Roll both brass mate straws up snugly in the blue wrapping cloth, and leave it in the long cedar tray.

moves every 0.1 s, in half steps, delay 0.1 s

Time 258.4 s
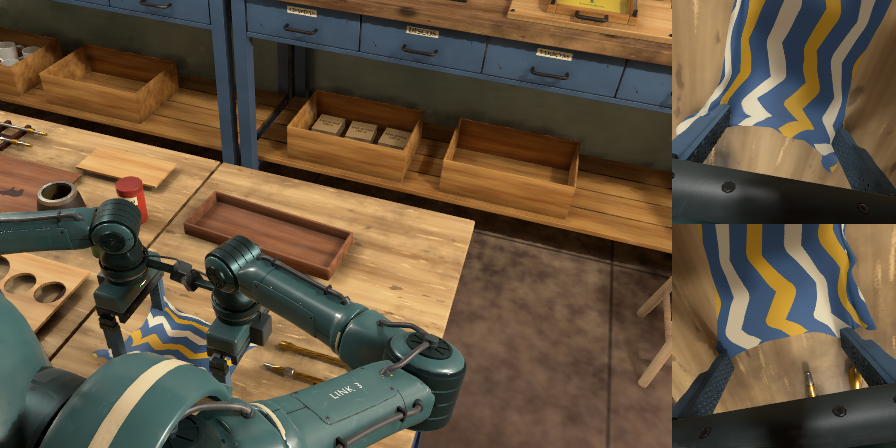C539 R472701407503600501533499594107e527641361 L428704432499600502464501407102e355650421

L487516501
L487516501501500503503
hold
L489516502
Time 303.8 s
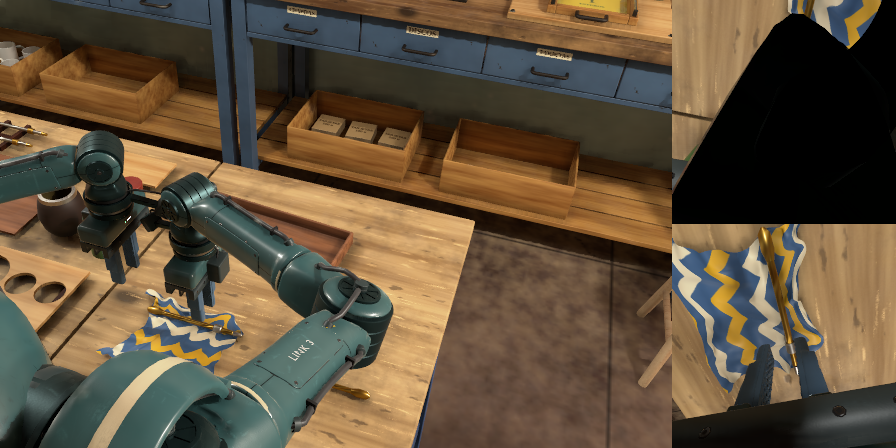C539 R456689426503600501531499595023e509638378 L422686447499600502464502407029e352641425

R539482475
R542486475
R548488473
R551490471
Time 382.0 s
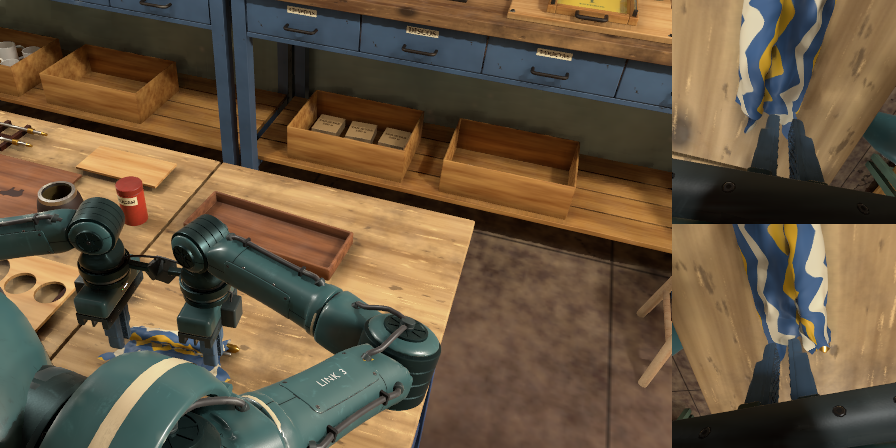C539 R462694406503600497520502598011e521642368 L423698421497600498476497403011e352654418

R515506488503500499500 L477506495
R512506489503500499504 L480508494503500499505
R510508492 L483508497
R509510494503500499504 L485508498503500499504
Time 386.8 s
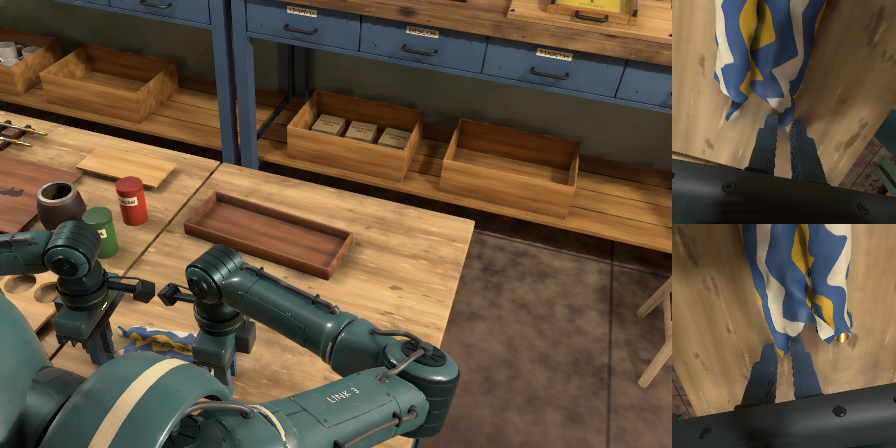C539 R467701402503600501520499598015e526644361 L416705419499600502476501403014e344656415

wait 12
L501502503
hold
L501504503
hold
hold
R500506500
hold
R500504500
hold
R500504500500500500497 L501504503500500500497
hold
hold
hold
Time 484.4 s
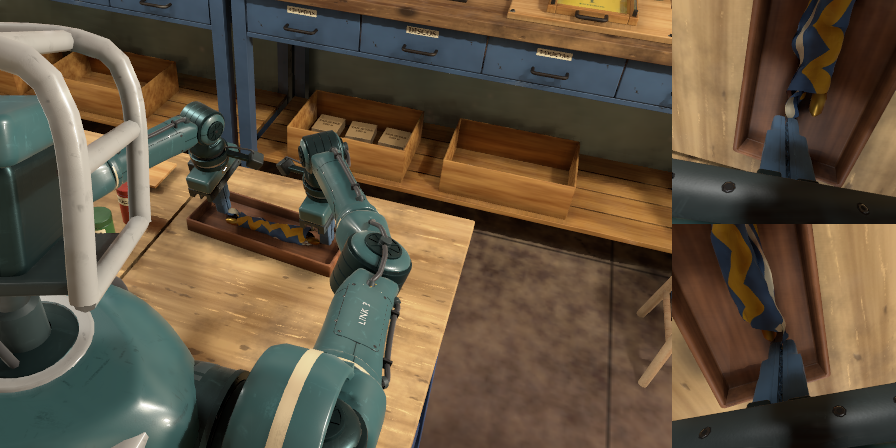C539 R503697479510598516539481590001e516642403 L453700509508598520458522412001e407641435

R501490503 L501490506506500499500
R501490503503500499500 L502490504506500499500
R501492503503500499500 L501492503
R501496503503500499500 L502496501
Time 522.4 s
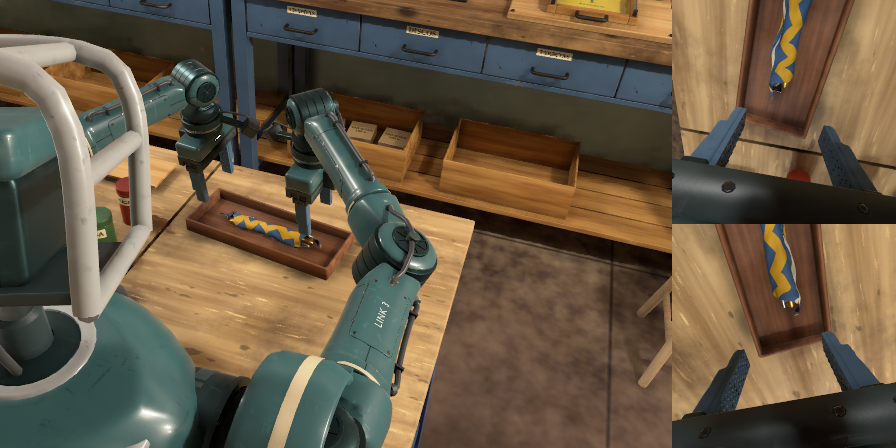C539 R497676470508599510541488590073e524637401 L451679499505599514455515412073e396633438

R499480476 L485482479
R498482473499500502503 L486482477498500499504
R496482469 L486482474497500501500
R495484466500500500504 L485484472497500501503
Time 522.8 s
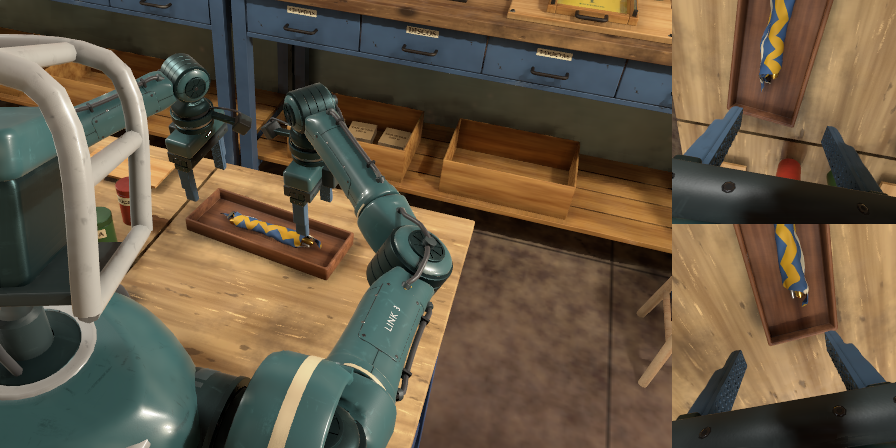C539 R497672465508599510541488590079e528637400 L448675494505599514455515412080e390632438

R496484462e527498487 L482484469
R495484459500500500503e530490486 L480486468497500501503
R495484456e533482485 L478486464
R495486456499500502503e534480484 L478490464497500501504
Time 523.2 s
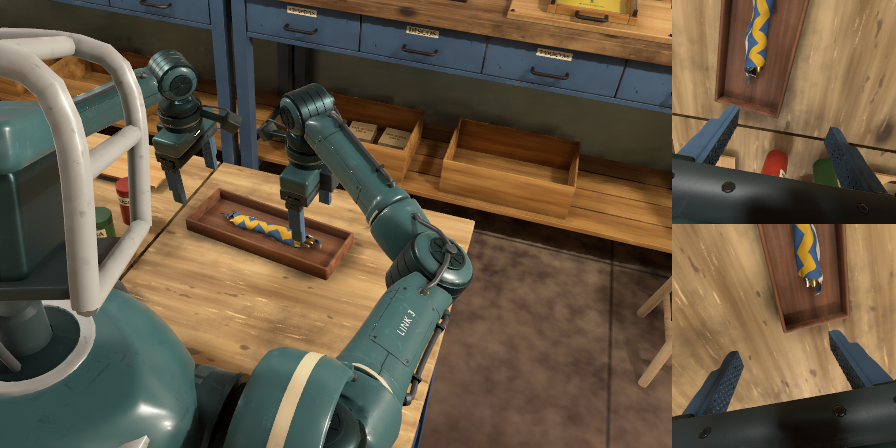C539 R496668457508599510541487590086e534637397 L444671488504599513455513412086e383631438

R497486453e535476482 L476488463497500501500
R497490453e533478481 L477490462
R499496468e518486490 L487494475499500502500
R499498487 L495498492
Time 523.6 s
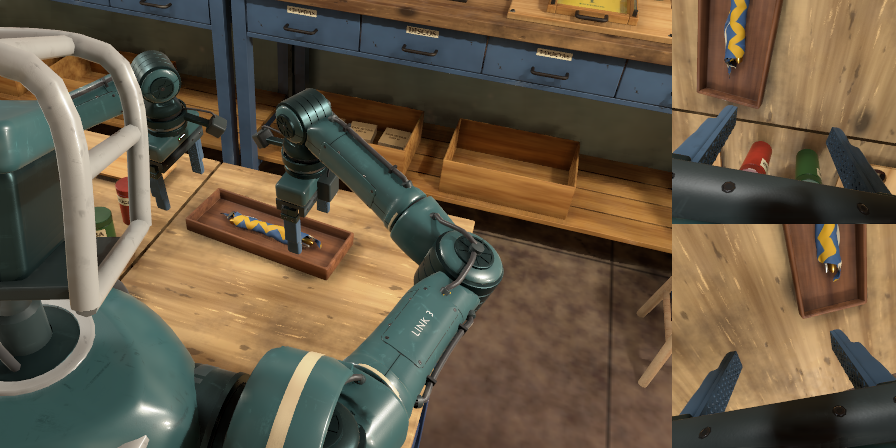C539 R495665447507599510541488590089e542633393 L439669480504599512455512412090e375632437

L500500500
hold
hold
hold
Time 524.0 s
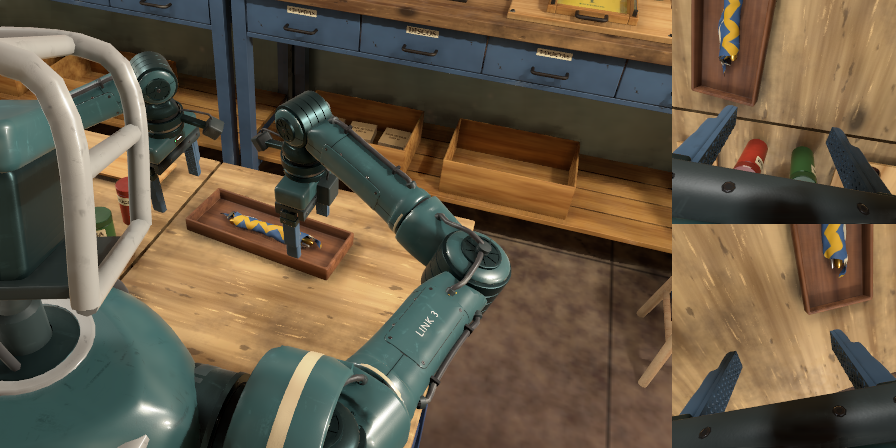C539 R495665446507599510541488590089e543632392 L439668479503599511455512412090e374632437

hold
hold
hold
hold
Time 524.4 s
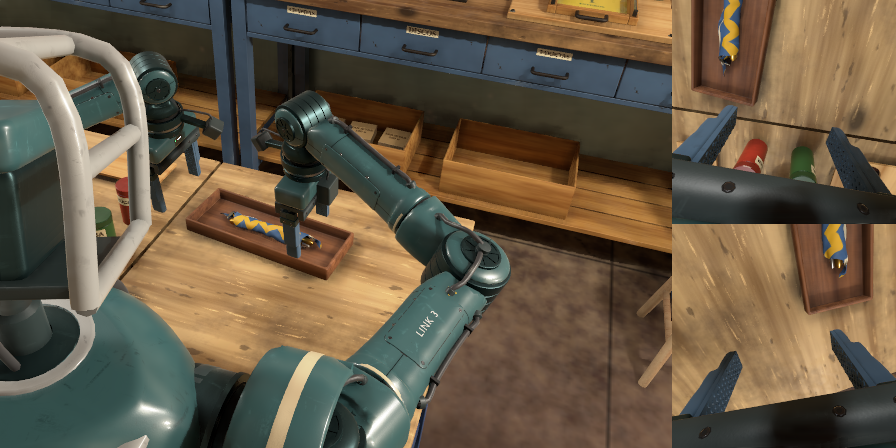C539 R495665446507599510541488590089e543632392 L439669479503599511455511412090e374632437

hold
hold
hold
hold
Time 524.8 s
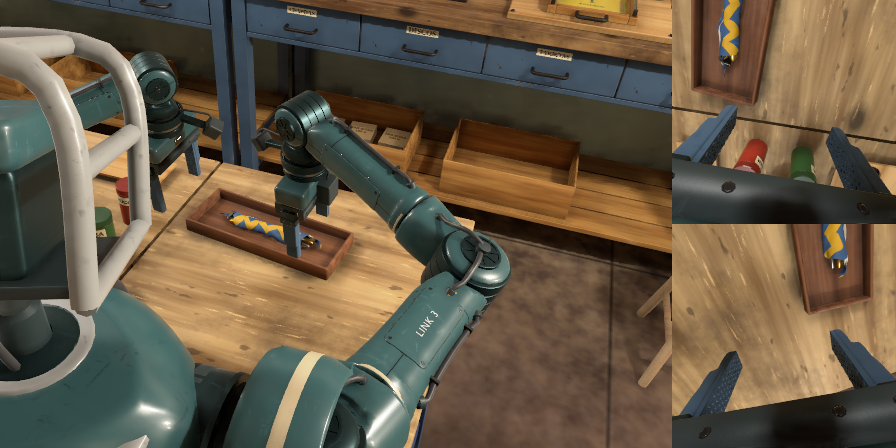C539 R495665446507599510541488590089e543632392 L439668479503599511455511412090e374632437

done
